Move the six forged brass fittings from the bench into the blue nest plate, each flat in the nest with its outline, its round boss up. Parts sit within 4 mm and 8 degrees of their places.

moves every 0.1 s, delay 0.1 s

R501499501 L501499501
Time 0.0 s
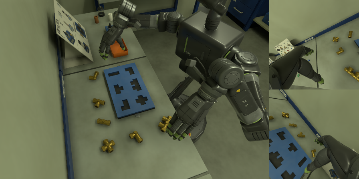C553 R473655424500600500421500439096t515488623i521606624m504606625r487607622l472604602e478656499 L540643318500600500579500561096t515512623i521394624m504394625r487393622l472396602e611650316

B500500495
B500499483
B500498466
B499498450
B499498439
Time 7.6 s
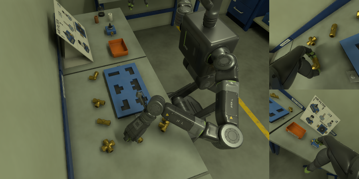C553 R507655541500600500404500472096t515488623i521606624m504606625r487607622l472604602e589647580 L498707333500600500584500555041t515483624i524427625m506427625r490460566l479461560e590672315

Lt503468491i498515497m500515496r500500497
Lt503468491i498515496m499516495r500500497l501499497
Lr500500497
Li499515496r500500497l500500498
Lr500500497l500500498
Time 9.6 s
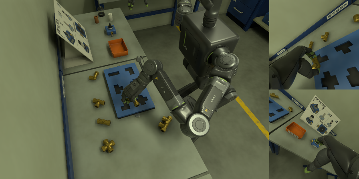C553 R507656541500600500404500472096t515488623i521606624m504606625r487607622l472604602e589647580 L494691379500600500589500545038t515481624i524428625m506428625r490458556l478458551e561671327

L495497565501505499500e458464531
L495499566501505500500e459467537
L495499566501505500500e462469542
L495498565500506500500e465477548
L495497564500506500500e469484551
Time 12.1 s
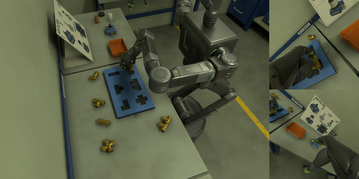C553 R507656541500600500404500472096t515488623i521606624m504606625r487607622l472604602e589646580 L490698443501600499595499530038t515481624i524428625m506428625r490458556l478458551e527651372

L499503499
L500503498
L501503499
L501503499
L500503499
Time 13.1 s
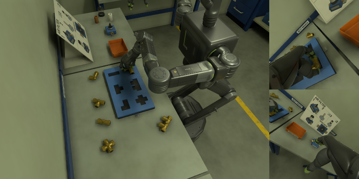C553 R507656541500600500404500472096t515488623i521606624m504606625r487607622l472604602e589646580 L489702442502600496595499531038t515481624i524428625m506428625r490458556l478458551e526653374

hold
L500500499500500499500
hold
hold
Lt502475494i498511498m500512496
Lt500491499i499504500m500504499
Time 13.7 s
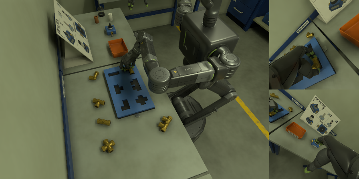C553 R507656541500600500404500472096t515488623i521606624m504606625r487607622l472604602e589646580 L489703442503600496595499531038t515481624i524428625m506428625r490458556l478458551e526653374

L501499499t500501500i500499500m500499500
L500498499t500501500m500499500
L500494498t500501500i500498500m500498500
L500488498t500501500i500497500m500497500
L502477494t500505500i500494500m500494500r500501502l500501501
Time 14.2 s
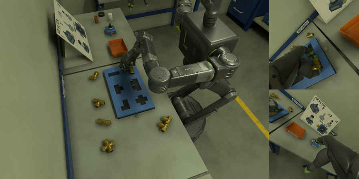C553 R507656542500600500404500472096t515488623i521606624m504606625r487607622l472604602e589646580 L489701442503600496595498531043t515484625i524426625m506426625r490458556l478458551e526653374

L506470488500502500500t500509500i500489500m500490500r500503503l501502504e503474488
L513474476500508500500t500513499i500485500m500486500r500502506l500501503e510469470
L519484465501515500500t500515500i500483500m500483500l501502505e518480454
L522493459501523500500t500516500i500482500m501482500r500500503l500500503e527495441
L524498458501530500500t500515499m501484500r500500502l500500503e534509436
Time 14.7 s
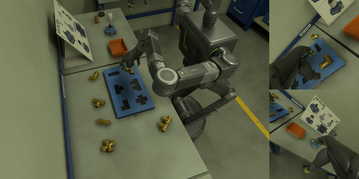C553 R507656542500600500404500472096t515488623i521606624m504606625r487607622l472604602e589646580 L495691432502600496599499517078t515500625i524406625m506407626r490460562l478460556e530643362

L524500457501534500500i500493499r500500502l500500502e544515434
L523501457501535500500i500496499r500500502e552515437
L522499457501536500500r500500502
L523500456500537499500r500500502l501500501
L523499456500536499500
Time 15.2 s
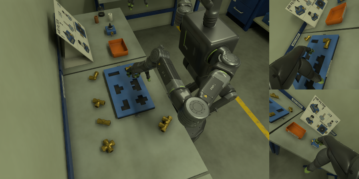C553 R507656541500600500404500472096t515488623i521606624m504606625r487607622l472604602e589646580 L507691410499600496591499458096t515512623i524394624m507394626r490460565l478460558e554648329

L523499456501536499500
L522500456501536499500l500501501
L522500455501537499500
L522500455501537499500
L522499456501536498500
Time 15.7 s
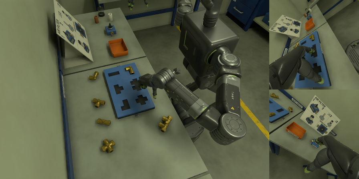C553 R507655541500600500404500472096t515488623i521606624m504606625r487607622l472604602e589646580 L518691388498600498547499412096t515512623i524394624m507394626r490460566l479461560e582652314

L522498457501536498500
L522499457501537498500
L522500456500537498500
L522501457500536498500e503498499
L521502458499534498500e502495499
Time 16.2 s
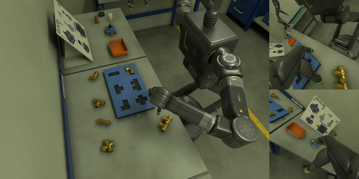C553 R507655541500600500404500472096t515488623i521606624m504606625r487607622l472604602e589646580 L530690366498600500486500401096t515512623i524394624m507394626r490460566l479461560e592654312

L520504460499531498500e501496500
L518509465499524498500
L515515471499516498500
L509518481499509498500
L504515490
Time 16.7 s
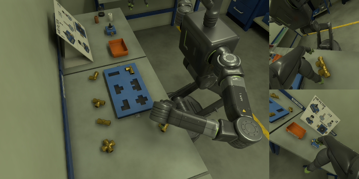C553 R507655541500600500404500472096t515488623i521606624m504606625r487607622l472604602e589646580 L539695349499600501447500415096t515512623i524394624m507394626r490460566l479461560e595653311

L501509497
L500503499
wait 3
L499500500
L498500500
L498500500
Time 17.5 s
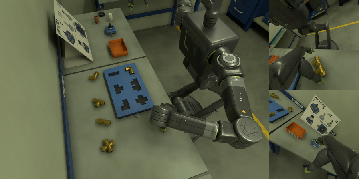C553 R507655541500600500404500472096t515488623i521606624m504606625r487607622l472604602e589646580 L539698347500600500446500416096t515512623i524394624m507394626r490460566l479461560e596654311

hold
hold
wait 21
L499503499
L499507499
L500511499
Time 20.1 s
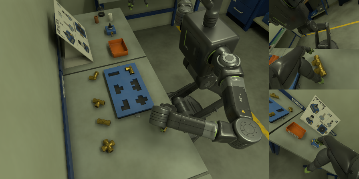C553 R507655541500600500404500472096t515488623i521606624m504606625r487607622l472604602e589646580 L539699347500600500446500416096t515512623i524394624m507394626r490460566l479461560e596655311

L500514499
L500514499
L500512500
L499509500
L499506499
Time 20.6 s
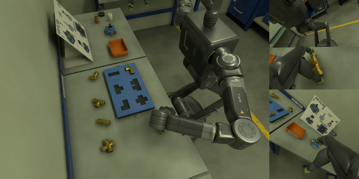C553 R507655541500600500404500472096t515488623i521606624m504606625r487607622l472604602e589646580 L539706347500600500446500416096t515512623i524394624m507394626r490460566l479461560e596656311

hold
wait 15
Lt500495501i500504501m500501500
Lt500490501i500508501m500504499
Lt500491501m500504500
Lt500493500m500505500
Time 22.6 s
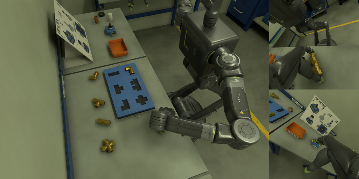C553 R507655541500600500404500472096t515488623i521606624m504606625r487607622l472604602e589646580 L539707347500600500446500416095t515507624i524398625m507396625r490460566l479461560e596657311

Lt500499500i500500501m500506500
hold
Lt500489501i499507501m500503500l500500499
Lt500476501i499514501m500509501r500499498l500500498
Lt501463499i499519501m499515500r500500497l501500497
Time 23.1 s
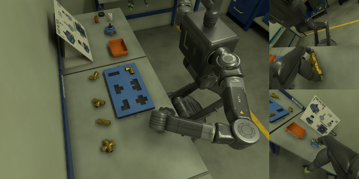C553 R507655541500600500404500472096t515488623i521606624m504606625r487607622l472604602e589646580 L539707347500600500446500416089t515504624i524400626m507400625r490460566l479461560e596657311

Lt501463498i499519502m499516500r500500497
Lt502463498i499519502m500517500r500500497l501499497
Lm500517500r500500497
Li499520502r500500497l500500498
Lr500500497l500500498
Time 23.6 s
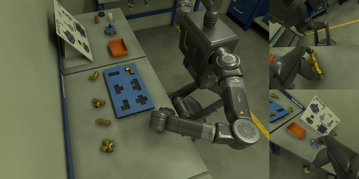C553 R507655541500600500404500472096t515488623i521606624m504606625r487607622l472604602e589646580 L539707347500600500446500416086t515502624i524401625m507400625r490460561l479460555e596657311

L500498500500500500500
L500494500r500499497l500499498
L500487501
L499477502
L496467505r500499499l500499499
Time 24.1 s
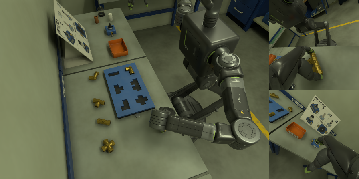C553 R507655541500600500404500472096t515488623i521606624m504606625r487607622l472604602e589646580 L539705347500600500446500416086t515501624i524401625m507400625r490459557l479460552e596656311

L491462513500497500500
L485464524500492500500e485489501
L479476536500486500500t501464498r499499499l500499499
L473488546500481500500
L469495552501478500500
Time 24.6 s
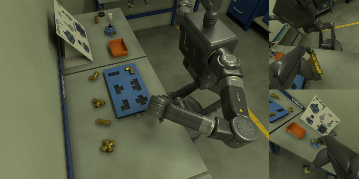C553 R507656541500600500404500472096t515488623i521606624m504606625r487607622l472604602e588647580 L534690356500600499455499411086t515501624i524401625m507400625r490458556l478458551e590653312

L467498555501476500500
L466499557501475501500e468498511
L466499557500475501500e467495512
L467499557500476501500e465494515
L468499556501476501500e464495517
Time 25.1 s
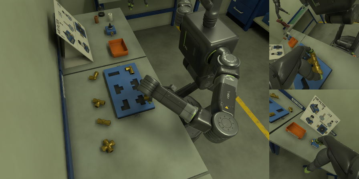C553 R507655541500600500404500472096t515488623i521606624m504606625r487607622l472604602e589647580 L518689384501600499494499400086t515502624i524401625m507400625r490458556l478458551e574652317

L470499551501479501500e467494518
L474503544501482501500e470496518
L480511533501488502500e477500516
L487518521501493502500
L493517510501496501500
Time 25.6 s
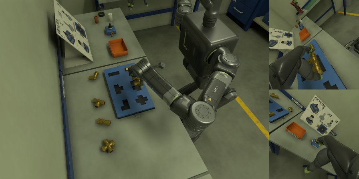C553 R507656542500600500404500472096t515488623i521606624m504606625r487607622l472604602e589646580 L504692409501600499527499404086t515501624i524401625m507400625r490458556l478458551e558650326

L498513503
L500506500500500501500
hold
hold
hold
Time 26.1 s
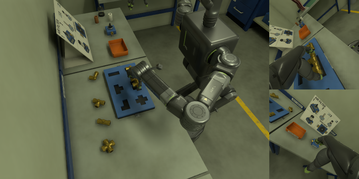C553 R507656541500600500404500472096t515488623i521606624m504606625r487607622l472604602e589646580 L502698411500600500530500405086t515501624i524401625m507400625r490458556l478458551e556653328

hold
hold
L501497498
hold
L501497499
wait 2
L500498499500500501500
L500498499499500503500
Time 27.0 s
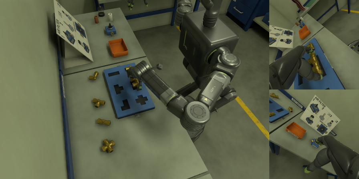C553 R507656541500600500404500472096t515488623i521606624m504606625r487607622l472604602e589646580 L502698411500600500530500405086t515501624i524401625m507400625r490458556l478458551e556652328

L501499499498499505500
L501501499498499506500
L501502498498499506500
L501503498
L500503499
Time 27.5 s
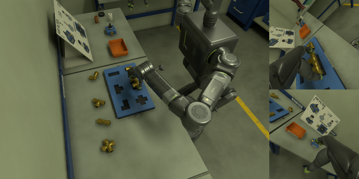C553 R507656541500600500404500472096t515488623i521606624m504606625r487607622l472604602e589646580 L502699411492600496531499405086t515501624i524401625m507400625r490458556l478458551e557652327

L500504499
L500504499
L500503499
L500503499
L500502500
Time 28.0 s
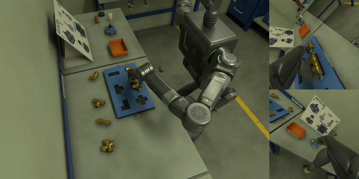C553 R507656541500600500404500472096t515488623i521606624m504606625r487607622l472604602e589646580 L502702411491600496531499405086t515502624i524401625m507400625r490458556l478458551e557654327

L500502499t503464498m499517500r500499500
L500501499
L500501499
hold
hold
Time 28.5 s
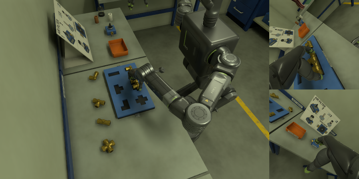C553 R507656542500600500404500472096t515488623i521606624m504606625r487607622l472604602e589646580 L502703411491600497531500405086t516502624i524401625m507401625r490457556l478458551e558654326

hold
L499501499t500476500i499513501m499511500
L499500499t500494501i500503501m500503501
Lt500501500i500499500m500499500
L500497499t500501500i500498500m500498500
L500493499t500501500i500498500m500498500
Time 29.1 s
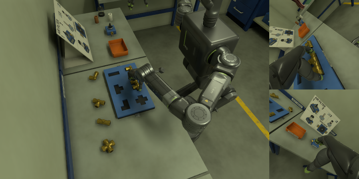C553 R507656541500600500404500472096t515488623i521606624m504606625r487607622l472604602e589646580 L502703411491600497531500405089t516504624i524400625m507400626r490457556l478458551e558654327

L500488500t500501500i500497500m500498500
L496478500t500507499i500495499m500495500r500501502l500501501e496487502
L488472501500498500500t499508499r500500504l501503503e492483505
L474476504500492499500t499506499r500501503l500502504
L462485508501486498500r500502506l501501506
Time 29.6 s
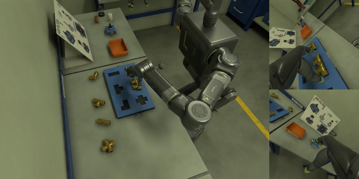C553 R507656542500600500404500472096t515488623i521606624m504606625r487607622l472604602e589647580 L500695411491600496532499405096t516511623i524394624m507394626r490458558l478459552e556650327

L450494511501479498500
L442498512501473499500r500499503l501500504
L437500514502469499500r500500502e468490537
L436499514502468499500i500501500r500500502e468489542
L435499514502468499500e469492548
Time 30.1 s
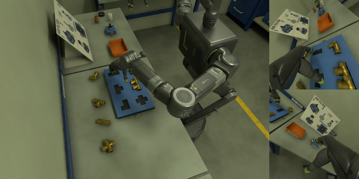C553 R507656541500600500404500472096t515488623i521606624m504606625r487607622l472604602e589647580 L475691417497600496565499424096t515513623i524394624m507394626r490459564l479460559e542645341

L435500514502468500500e470495553
L441501513502471501500e474497554
L448504511502474501500e479501554
L457508508502480501500
L468515506501486501500
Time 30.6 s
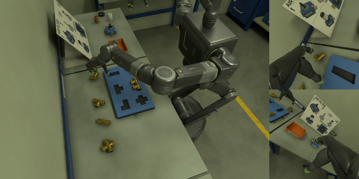C553 R507656542500600500404501472096t515488623i521606624m504606625r487607622l472604602e589647580 L444692425501600499594499467096t515513623i524395624m507394626r490459565l479460559e528643368

L481518503500492501500l500501501
L491515501500496501500
L497509499
hold
hold
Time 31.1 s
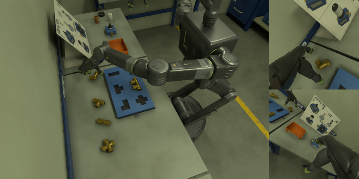C553 R507656541500600500404500472096t515488623i521606624m504606625r487607622l472604602e589646580 L434699427501600500598500480096t515513623i524395624m507394626r490459566l479461560e525648380

hold
hold
L501502499t500497501i500507501m499503500
L500506498t500492502i500513502m499508500
L500511498t500488501i500515501m500511500
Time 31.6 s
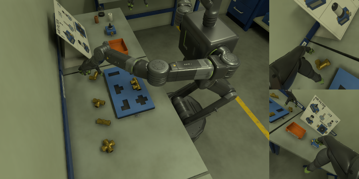C553 R507656541500600500404500472096t515488623i521606624m504606625r487607622l472604602e589646580 L434699427500600500598500480096t515511623i524399625m506395626r490459566l479461560e525648380

L500513499t500489501i500513500m500511500
L501513500t500489500i500503500m500511500
L502512499t500490500i500504500m500510500
L501508499t500493500i499505500m500503500l500499499
L501504499t500501500i500501500m500501500
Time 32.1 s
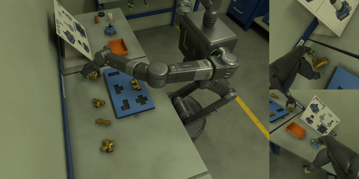C553 R507656541500600500404500472096t515488623i521606624m504606625r487607622l472604602e589646580 L434706427500600500598500480065t515493625i524413626m506413626r490459566l479461560e525652380

Lt500501500i499500500m500501500
Lt500489499i500505500m500507499r500500499l501500499
Lt500500499i500501500m500502500r500500501l501500501
Lt500496500i500502500m500503500r500501500
Lt500504500i500497500m500498500r500500501
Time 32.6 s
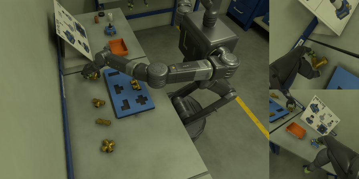C553 R507656541500600500404500472096t515488623i521606624m504606625r487607622l472604602e589646580 L434707427500600500598500480057t515489624i523417626m506416625r490459566l479461559e525653380

Lt500495500i500505500m500505500
Lm500505500
Lt500495500
Lt500496500i500505500m500505500
Lt500496500i500505500m500505500
Lt499496500i500505500m500505500
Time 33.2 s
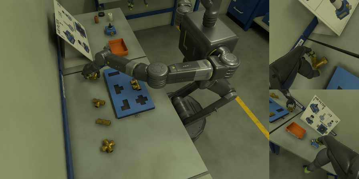C553 R507656541500600500404500472096t515488623i521606624m504606625r487607622l472604602e589646580 L434707427500600500598500480047t516485624i523423626m506422625r490459566l479461560e525653380

Lt499496500i500501500m500505500
Lt499500500i500502500m500501500
Lt501488498i500507498m500505498r500500498l500500498
Lt502477494i499513497m500511496r500500497
Lt503469491i498516496m500515495r500500497l500500497
Lr500500497
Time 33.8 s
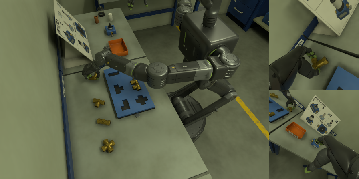C553 R507656541500600500404500472096t515488623i521606624m504606625r487607622l472604602e589646580 L434707427500600500598500480039t515481624i524427625m506426625r490459565l479460559e525653380

Lt503469491i498517496m499516495r500500497l501500498
Lr500500497l501499498
Lr500500497l501500498
Lm500515495l500500498
Lr500499497l500500498
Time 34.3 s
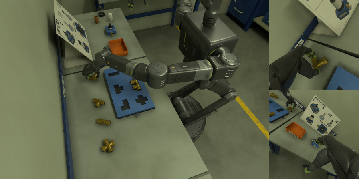C553 R507656541500600500404500472096t515488623i521606624m504606625r487607622l472604602e589646580 L434707427500600500598500480038t515480624i523427625m506427625r490460560l479460555e525653380

hold
Lr500499498l500499498
hold
hold
Lr500499499l500499499
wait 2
L501495500
L502490500
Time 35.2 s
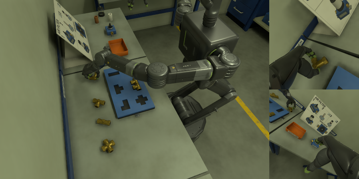C553 R507656541500600500404500472096t515488623i521606624m504606625r487607622l472604602e589646580 L434707427500600500598500480038t515480624i523427625m507427625r490458556l478458551e525653380

L503480499
L505472495
L511465488500498500500e504477481
L520466479500496500500e508474468
L530476468500493500500e515478455
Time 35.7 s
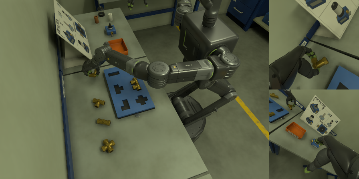C553 R507656542500600500404500472096t515488623i521606624m504606625r487607622l472604602e589647580 L436697426500600500598500481038t515481624i523427625m507427625r490458556l478458551e526647376

L537487461500490500500e521483449
L543495455500488500500e525487447
L545499453500486499500e528490450
L544498453501486499500e531492454
L544499453501486499500e533494457
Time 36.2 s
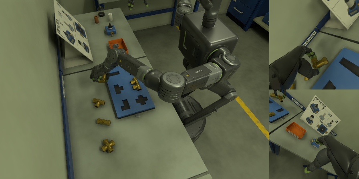C553 R507656541500600500404500472096t515488623i521606624m504606625r487607622l472604602e588647580 L454691406499600500600501499038t515481624i523427625m507427625r490458556l478458551e536638350

L545499453500487499500e535495460
L545501453500487499500e537498462
L542498455500487499500e538498466
L539500458500488499500e537500471
L531506466500492499500e531502478
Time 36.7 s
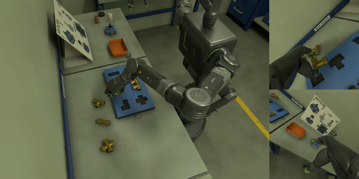C553 R507656541501600500404501472096t515488623i521606624m504606625r487607622l472604602e588647580 L476692383499600500598501522038t515481624i523428625m507427625r490458556l478458551e555637330

Re501501500 L523513475500496499500
L513516486500498499500
L505512493
L500504498
hold
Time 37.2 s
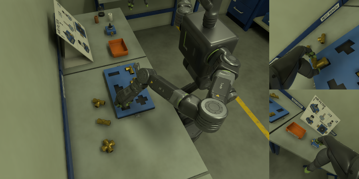C553 R507655541500600500404500472096t515488623i521606624m504606625r487607622l472604602e589647580 L486697372500600500595500530038t515481624i523428625m507427625r490458556l478458551e565640322

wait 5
L500499499
hold
hold
L500499499
hold
hold
